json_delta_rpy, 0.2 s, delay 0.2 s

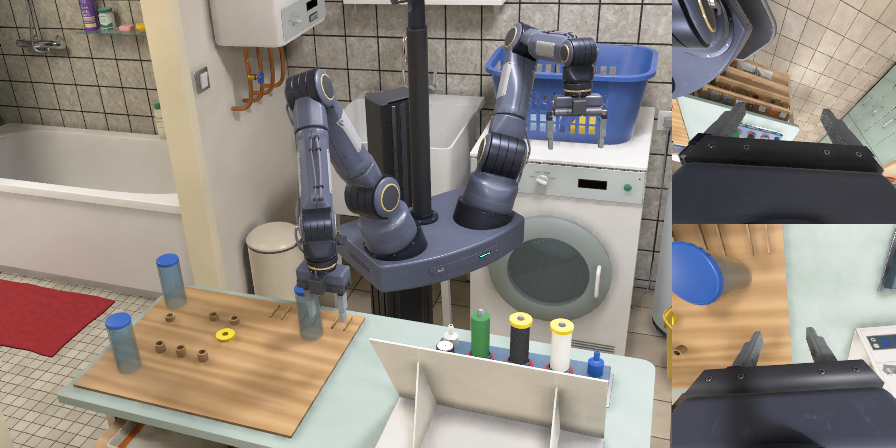R 278 -450 143, 0 0 -100, 76 65 0, 63. L 247 280 353, 17 -11 -98, 56 83 0, 110. Base. Camera 1595 -1024 1125, -80 37 -47, 46 89 -8

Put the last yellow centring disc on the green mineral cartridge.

{"right": {"position": {"x": -36.1, "y": -30.0, "z": -8.4}}}
